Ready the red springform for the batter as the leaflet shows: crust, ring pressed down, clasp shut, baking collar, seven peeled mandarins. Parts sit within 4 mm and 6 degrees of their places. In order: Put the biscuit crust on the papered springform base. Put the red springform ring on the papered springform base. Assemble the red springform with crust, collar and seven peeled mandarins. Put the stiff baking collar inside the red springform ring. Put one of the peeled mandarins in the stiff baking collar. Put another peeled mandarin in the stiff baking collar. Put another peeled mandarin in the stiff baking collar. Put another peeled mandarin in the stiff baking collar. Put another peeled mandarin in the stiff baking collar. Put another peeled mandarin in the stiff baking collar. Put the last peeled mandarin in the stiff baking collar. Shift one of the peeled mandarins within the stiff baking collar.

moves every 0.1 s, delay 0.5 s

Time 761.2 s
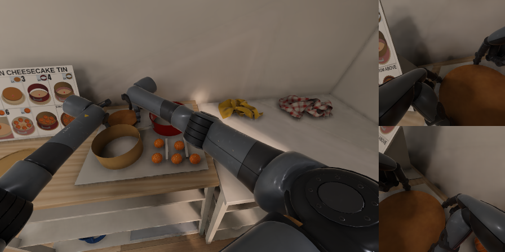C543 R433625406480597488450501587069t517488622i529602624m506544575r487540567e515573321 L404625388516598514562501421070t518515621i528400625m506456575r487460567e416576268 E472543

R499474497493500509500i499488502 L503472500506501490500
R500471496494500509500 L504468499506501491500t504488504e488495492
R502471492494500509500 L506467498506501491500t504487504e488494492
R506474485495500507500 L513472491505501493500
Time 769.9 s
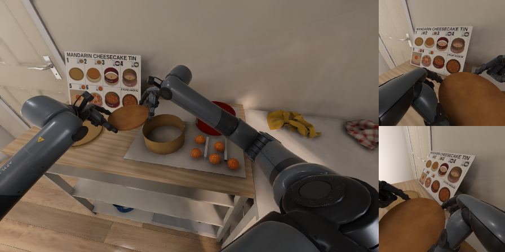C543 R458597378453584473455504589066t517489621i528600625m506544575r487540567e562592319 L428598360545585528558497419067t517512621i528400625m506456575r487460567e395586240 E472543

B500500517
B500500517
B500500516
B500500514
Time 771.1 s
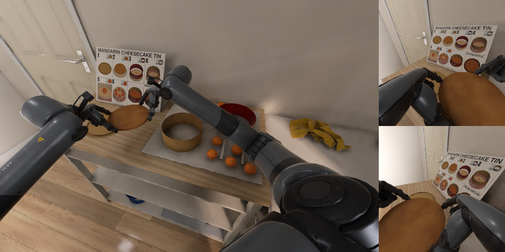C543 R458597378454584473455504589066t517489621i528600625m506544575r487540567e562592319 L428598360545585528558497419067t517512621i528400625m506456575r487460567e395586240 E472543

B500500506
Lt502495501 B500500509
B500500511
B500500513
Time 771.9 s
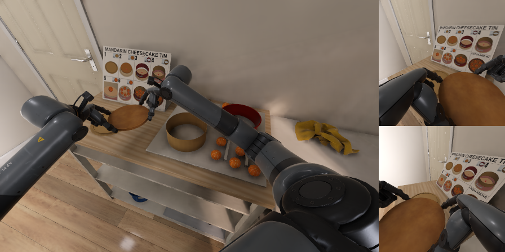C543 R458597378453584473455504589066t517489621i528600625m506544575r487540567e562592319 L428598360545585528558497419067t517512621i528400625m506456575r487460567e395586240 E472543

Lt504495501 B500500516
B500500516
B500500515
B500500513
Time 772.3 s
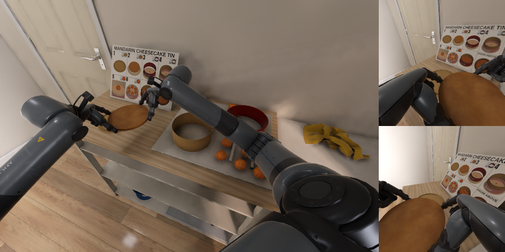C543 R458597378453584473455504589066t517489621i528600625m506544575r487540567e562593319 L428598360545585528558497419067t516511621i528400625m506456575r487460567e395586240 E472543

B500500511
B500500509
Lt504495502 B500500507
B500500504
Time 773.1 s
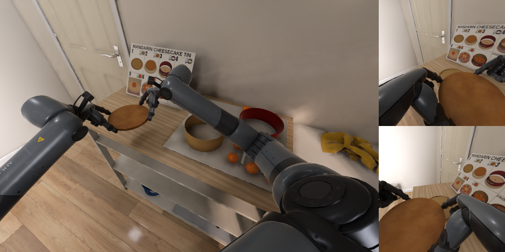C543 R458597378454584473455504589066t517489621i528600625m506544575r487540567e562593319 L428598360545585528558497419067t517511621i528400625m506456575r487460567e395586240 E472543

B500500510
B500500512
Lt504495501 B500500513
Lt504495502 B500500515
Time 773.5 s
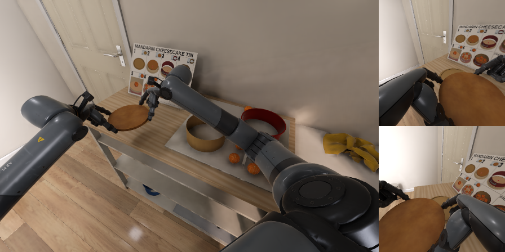C543 R458597378454584473455504589066t517489621i528600625m506544575r487540567e562592319 L428598360545585528558497419068t517514621i528402625m506456575r487460567e395586240 E472543

B500500516
B500500516
Lt504493502 B500500516
B500500516
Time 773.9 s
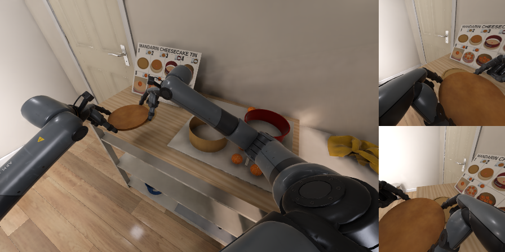C543 R458597378454584473455504589066t517489621i528600625m506544575r487540567e562592320 L428598360545585528558497419067t517511621i528401625m506456575r487460567e395586240 E472543

B500500516
B500500515
B500500513
B500500511
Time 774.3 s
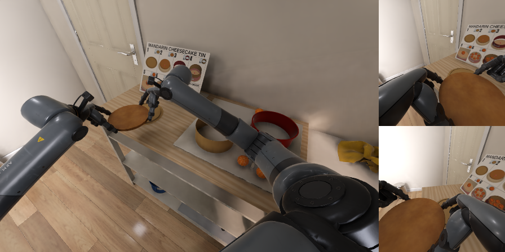C543 R458597378454584473455504589066t517489621i528599625m506544575r487540567e562592320 L428598360545585528558497419068t517514621i528402625m506456575r487460567e395586240 E472543

B500500508
B500500506
B500500504
B500500503
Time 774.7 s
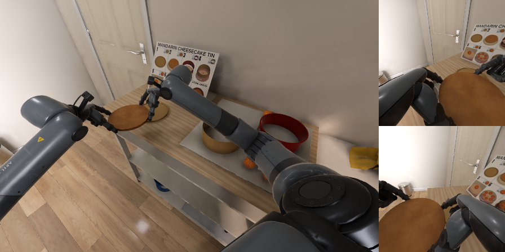C543 R458597378454584473455504589066t517489621i528600625m506544575r487540567e562592320 L428598360545585528558497419067t517512622i528401625m506456575r487460567e395586240 E472543

B500500510
B500500523
R495499496 L503498500 B500500540
B500500553
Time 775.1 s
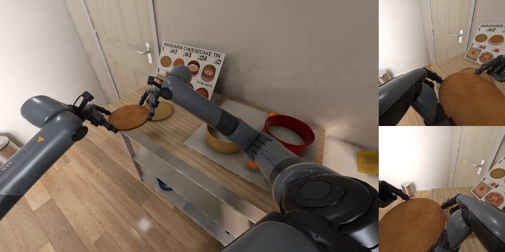C543 R458597378454584473455504589066t517489621i528600625m506544575r487540567e562592319 L428598360545585528558497419067t517512622i528401625m506456575r487460567e395586240 E472543

R493498495 B500500562
L503498500 B500500568
L504498500 B500500572
B500500572
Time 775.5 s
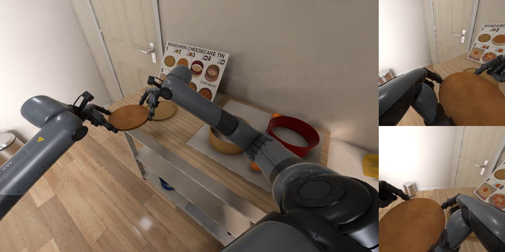C543 R458597378453584473455504589066t517489621i528600625m506544575r487540567e562592319 L428598360544585528558497419067t517512622i528401625m506456575r487460567e395586240 E472543

B500500569
B500500563
Lt503495501 B500500554
Rt505505501 L506498501 B500500541
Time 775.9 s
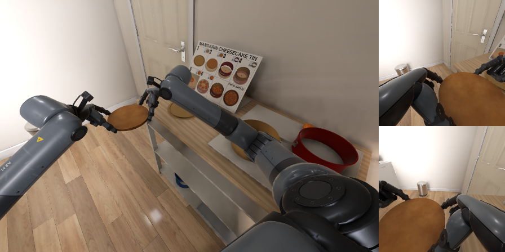C543 R458597378454584473455504589066t517489621i528600625m506544575r487540567e559592321 L428598360545585528558497419067t517512622i528401625m506456575r487460567e395586237 E472543

B500500528
R499499497 L507498502 B500500513
R500499498 L508498502 B504500502
B512500498
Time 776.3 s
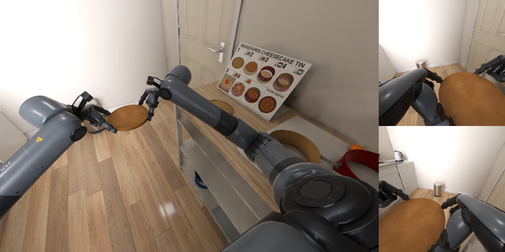C543 R458597377454584473455504589066t517489621i528599625m506544575r487540567e560592321 L428598360545585528558497419067t517512622i528401625m506456575r487460567e395586237 E472543

Lt504496501 B522500499
B532500500
L502501504500501499500 B541500500
B548500500
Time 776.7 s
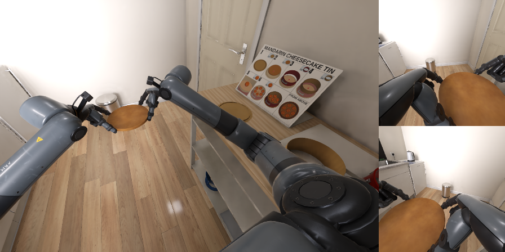C543 R458597378454584473455504589066t517489621i528600625m506544575r487540567e562593320 L428598360545585528558497419066t517511622i528401625m506456575r487460567e396586240 E472543

B554500500
B559500500
B562500499
Lt505495501 B563500499
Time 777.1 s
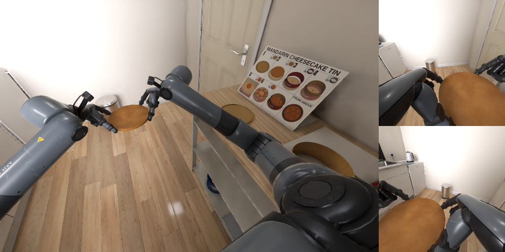C543 R458597378453584473455503589066t517489621i528600625m506544575r487540567e561593322 L428598361544585529558497419066t517511622i528401625m506456575r487460567e394586243 E472543

B563500499
B560500500
B556500500
B550500500
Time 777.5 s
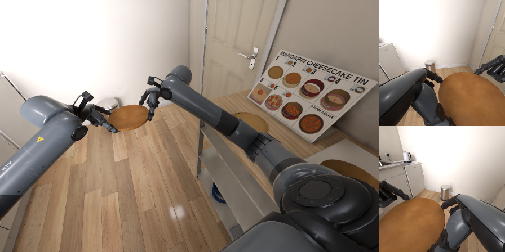C543 R458597378453584473455504589066t517489621i528600625m506544575r487540567e562593320 L428598361545585528558496419067t516512622i528401625m506456575r487460567e395586241 E472543

B543500499
B535500499
B525500500
Rt504505501 B515500500
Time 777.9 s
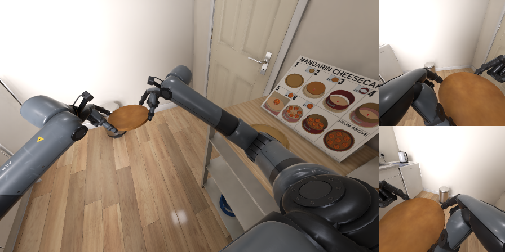C543 R459598378454584473455504589066t517489621i528600625m506544575r487540567e562592319 L428598360545585528558496419066t517511622i528401625m506456575r487460567e396586240 E472543

hold
hold
B500500500
B502500500
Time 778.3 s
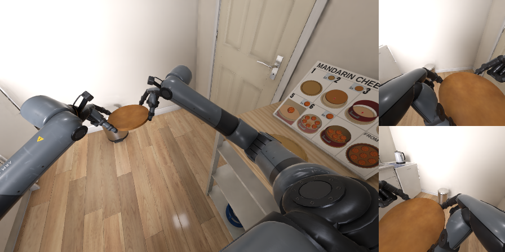C544 R459598377454584472455504589066t517489621i528600625m506544575r487540567e563592319 L428598360545585528558496419066t517511622i528401625m506456575r487460567e396586240 E472543

B504500500
B505500500
B506500500
Lt505496501 B507500500
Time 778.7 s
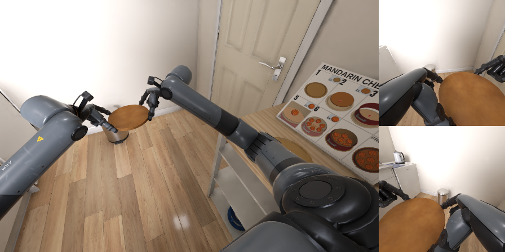C543 R458597378454584473455504589066t517489621i528600625m506544575r487540567e562592319 L428598360545585528558496419066t517511622i528401625m506456575r487460567e396586240 E472543

B507500500
R496499497 B508500500
B509500500
B509500500
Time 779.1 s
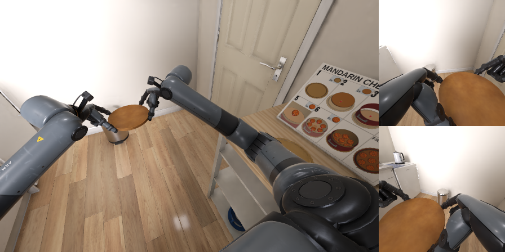C543 R458598378454584473455504589066t517489621i528600625m506544575r487540567e562592319 L428598360545585528558496419066t517511622i528401625m506456575r487460567e396586240 E472543

Rt503505501 B509500500
B510500500
B510500500
B511500500
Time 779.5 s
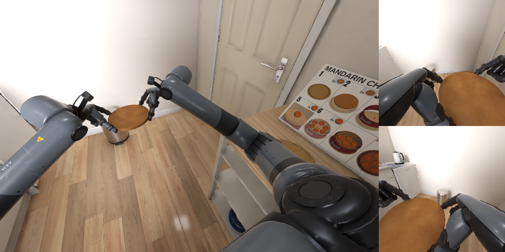C543 R458597378454584473455504589066t517489621i528600625m506544575r487540567e562593319 L428598360545585528558496419066t517511622i528401625m506456575r487460567e395586241 E472543

B511500500
Lt504496501 B511500500
B510500500
B510500500
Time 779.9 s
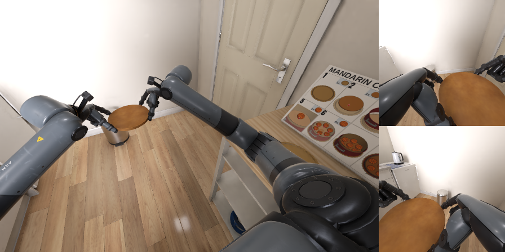C543 R458597378454584473455504589066t517489621i528600625m506544575r487540567e562592319 L428598360545585528558496419066t517511622i528401625m506456575r487460567e395586241 E472543

Rt505505501 B510500500
B509500500
B509500500
B508500500
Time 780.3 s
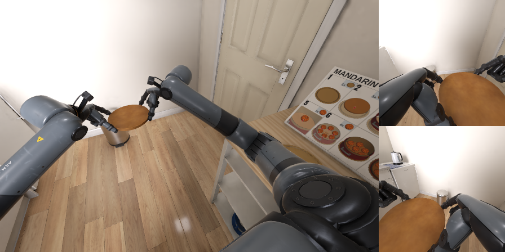C543 R458598378454584473455504589066t516489621i528600625m506544575r487540567e562592320 L428598360545585528558496419066t517511622i528401625m506456575r487460567e395586241 E472543

B508500500
B507500500
B506500500
B505500500
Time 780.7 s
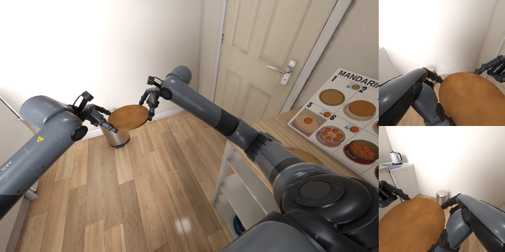C543 R458597378454584473455504589066t517489621i528600625m506544575r487540567e562592319 L428598360545585528558496419066t517511622i528401625m506456575r487460567e395586240 E472543

B504500500
B503500500
B502500500
hold
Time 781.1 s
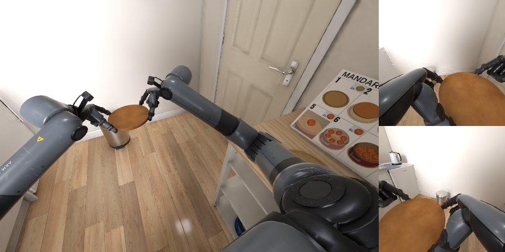C543 R458597378454584473455504589066t517489621i528600625m506544575r487540567e562592319 L428598360545585528558496419066t517511622i528401625m506456575r487460567e395586240 E472543

B501500500
hold
hold
B501500500
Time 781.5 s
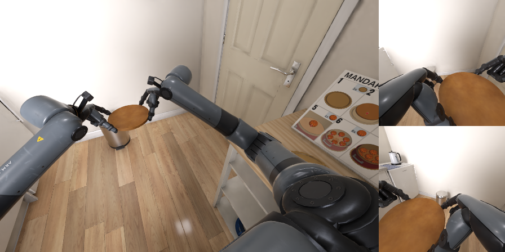C543 R458597378454584473455504589066t517489621i528600625m506544575r487540567e562592319 L428598360545585528558496419066t517511622i528401625m506456575r487460567e395586240 E472543

B502500500
B502500500
Rt506504501 B502500500
B503500500
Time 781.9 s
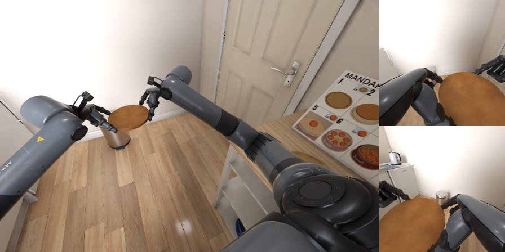C543 R458597378454584473455504589066t517489621i528600625m506544575r487540567e562592319 L428598360545585528558496419066t517511622i528401625m506456575r487460567e395586241 E472543

B504500500
B504500500
B504500500
B504500500
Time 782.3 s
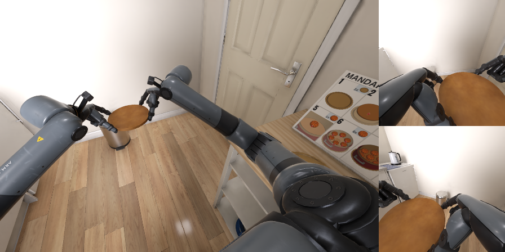C543 R458597378454584473455504589066t517489621i528600625m506544575r487540567e562592319 L428598360545585528558496419066t517511622i528401625m506456575r487460567e395586240 E472543

B504500500
B504500500
Rt505505501 B505500500
B505500500
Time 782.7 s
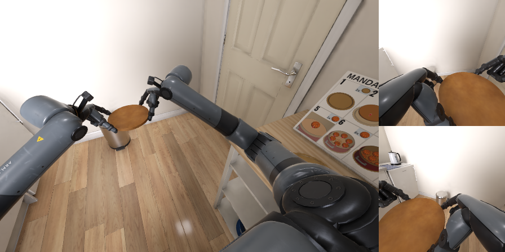C543 R458597378454584473455504589066t517489621i528599625m506544575r487540567e562592319 L428598360545585528558496419066t517511622i528401625m506456575r487460567e395586240 E472543

B505500499
Rt504505501 B505500499
B506500500
B506500500
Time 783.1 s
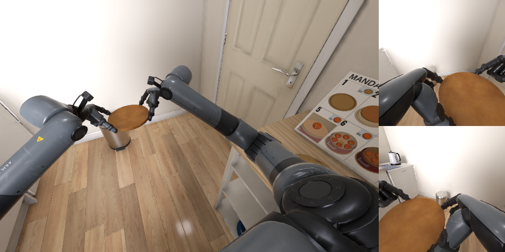C543 R458597378454584473455504589066t517489621i528599625m506544575r487540567e562592319 L428598360545585528558496419066t517511622i528401625m506456575r487460567e395586241 E472543

B505500500
B505500500
B505500500
B505500500
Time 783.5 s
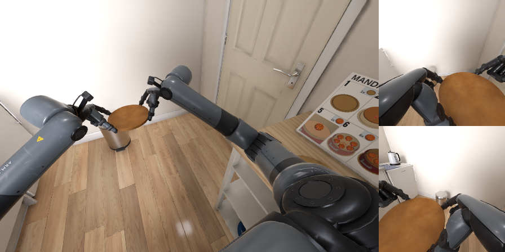C543 R458597378454584473455504589066t517489622i528599625m506544575r487540567e562592319 L428598360545585528558496419066t517511622i528401625m506456575r487460567e395586240 E472543

B505500500
B505500500
B505500500
B504500500
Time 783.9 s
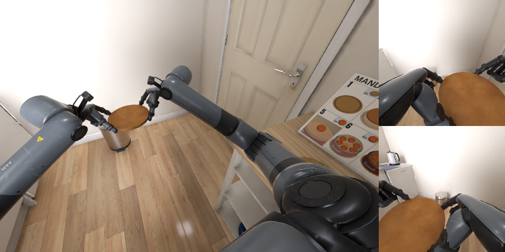C543 R458597378454584473455504589066t517489622i528599625m506544575r487540567e562592319 L428598360545585528558496419066t517511622i528401625m506456575r487460567e395586240 E472543

B504500500
B504500500
B503500500
B503500500
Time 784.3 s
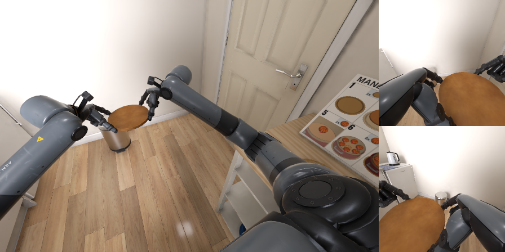C543 R458597378454584473455504589066t517489622i528599625m506544575r487540567e562592319 L428598360545585528558496419066t517511622i528401625m506456575r487460567e395586240 E472543

B503500500
B502500500
B502500500
hold
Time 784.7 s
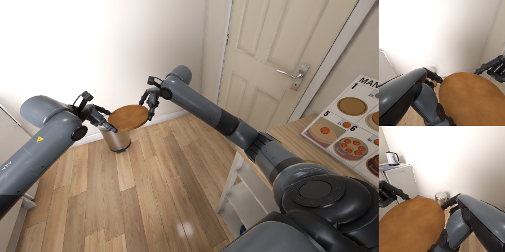C543 R458597378454584473455504589066t517489622i528599625m506544575r487540567e562592320 L428598360545585528558496419066t517511622i528401625m506456575r487460567e395586241 E472543

hold
Rt504505501 B501500500
hold
B500500498
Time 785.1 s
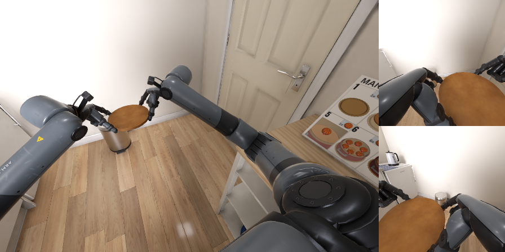C543 R458597378454584473455504589066t517489622i528599625m506544575r487540567e562592319 L428598360545585528558496419066t517511622i528401625m506456575r487460567e395586240 E472543

B500500496
B500500493
B500500490
B500500487
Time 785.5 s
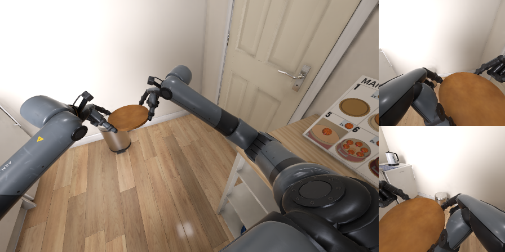C543 R458597378454584473455504589066t517489622i528599625m506544575r487540567e562592319 L428598360545585528558496419066t517511622i528401625m506456575r487460567e395586240 E472543

B500500485
B500500484
B500500484
B500500484
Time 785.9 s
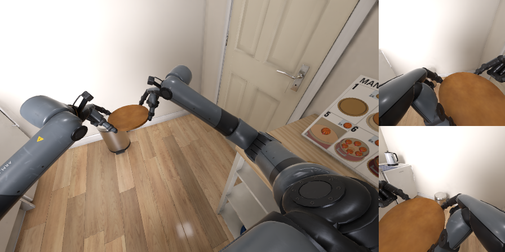C543 R458597378454584473455504589066t517489622i528599625m506544575r487540567e562592319 L428598360545585528558496419066t517511622i528401625m506456575r487460567e395586241 E472543

B500500484
B500500484
B500500485
Rt503505501 B500500486
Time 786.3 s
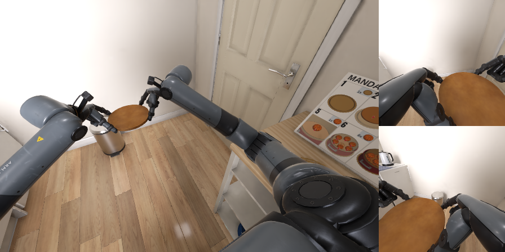C543 R458597378454584473455504589066t517489622i528599625m506544575r487540567e563592319 L428598360545585528558496419066t517511622i528401625m506456575r487460567e396586241 E472543

B500500487
B500500489
B500500492
B500500494
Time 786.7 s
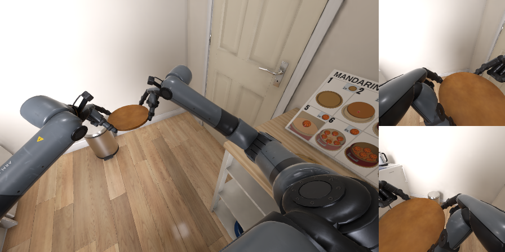C543 R458597378454584473455504589066t517489622i528599625m506544575r487540567e562592319 L428598360545585528558496419066t517511622i528401625m506456575r487460567e395586240 E472543

hold
Rt504505501 B500500498
B500500498
B500500496
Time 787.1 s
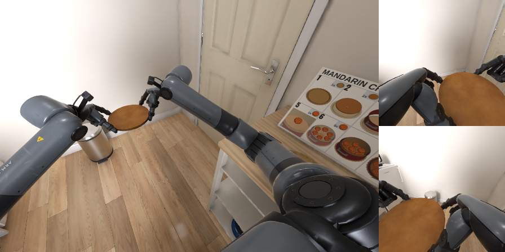C543 R458597378454584473455504589066t517489621i528599625m506544575r487540567e562592319 L428598360545585528558496419066t517511622i528401625m506456575r487460567e395586240 E472543

B500500493
Rt505504501 B500500490
Lt504495501 B500500488
B500500486
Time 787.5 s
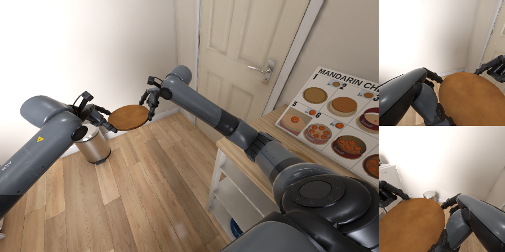C543 R458597378454584473455504589066t516489621i528599625m506544575r487540567e562592319 L428598360545585528558496419066t517511622i528401625m506456575r487460567e395586240 E472543

B500500485
B500500484
B500500483
Ri499489502 B500500483
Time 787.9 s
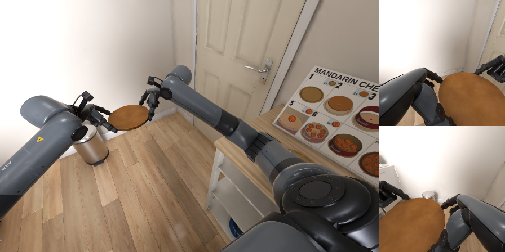C543 R458597378454584473455504589066t516489621i528599625m506544575r487540567e563592319 L428598360545585528558496419066t517511622i528401625m506456575r487460567e396586241 E472543

B500500484
B500500485
B500500486
B500500488
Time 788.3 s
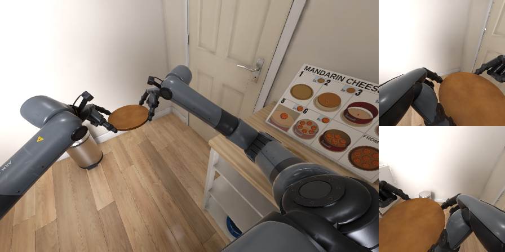C543 R458597378454584473455504589066t517489621i528599625m506544575r487540567e562592319 L428598360545585528558496419066t517511622i528401625m506456575r487460567e395586240 E472543

B500500490
B500500492
B500500494
Rt505505501 B500500497
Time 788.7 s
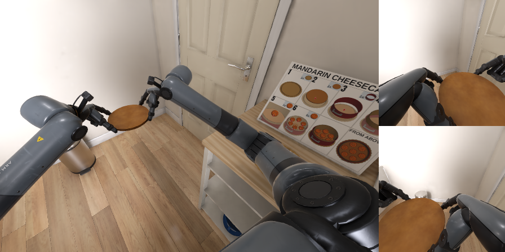C543 R458597378454584473455504589066t517489622i528599625m506544575r487540567e562592319 L428598360545585528558496419066t517511622i528401625m506456575r487460567e395586240 E472543

B500500498
B500500498
B500500496
Lt504496501 B500500493
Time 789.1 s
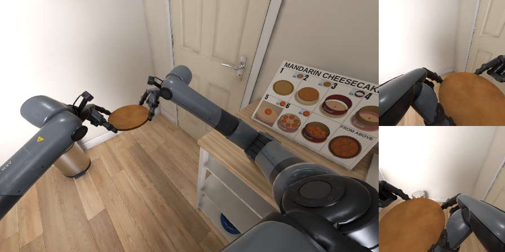C543 R458597378454584473455504589066t517489622i528599625m506544575r487540567e562592319 L428598360545585528558496419066t517511622i528401625m506456575r487460567e395586241 E472543

B500500490
Rt506504501 B500500488
B500500486
B500500485
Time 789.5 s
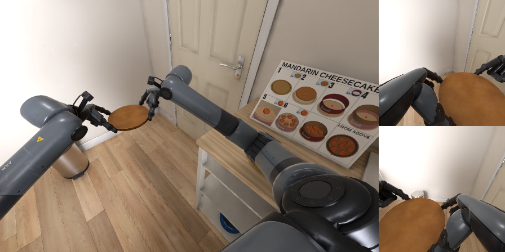C543 R458597378454584473455504589066t517489622i528599625m506544575r487540567e562592319 L428598360545585528558496419066t517511622i528401625m506456575r487460567e395586241 E472543

B500500484
B500500484
B500500483
Rt505505501 B500500484
